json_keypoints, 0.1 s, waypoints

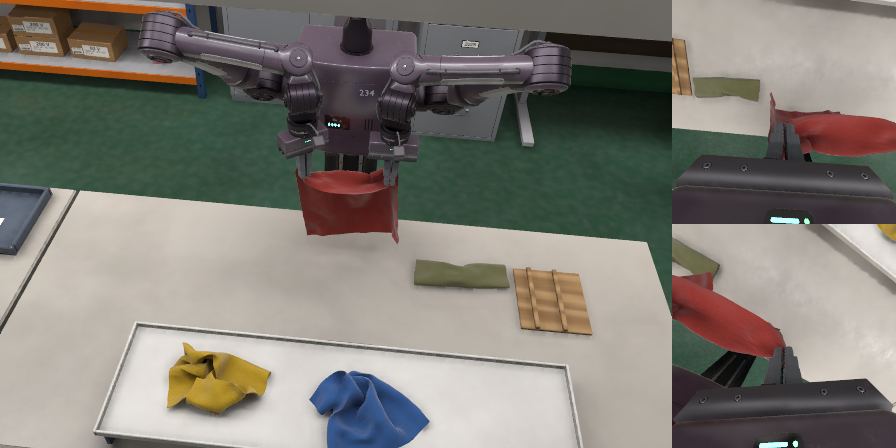R 277 -99 1127, 4 3 -100, 58 -81 0, 3. L 275 105 1124, 5 0 -100, 1 -100 0, 3. Base. Camera 1406 46 2130, -69 -4 -72, -9 100 3
{"right": {"points": [271.6, -103.1, 1246.7, 270.0, -90.1, 1126.9, 283.4, -108.7, 1126.8]}, "left": {"points": [269.4, 105.4, 1244.3, 275.6, 94.0, 1124.5, 275.4, 116.9, 1124.5]}, "base": [0.0, 0.0, 0.000]}

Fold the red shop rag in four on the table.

{"right": {"points": [271.0, -103.0, 1246.3, 269.1, -89.6, 1126.5, 283.2, -109.1, 1126.5]}, "left": {"points": [269.6, 104.8, 1244.5, 275.8, 92.7, 1124.6, 275.6, 117.0, 1124.6]}, "base": [-0.1, -0.4, 0.000]}
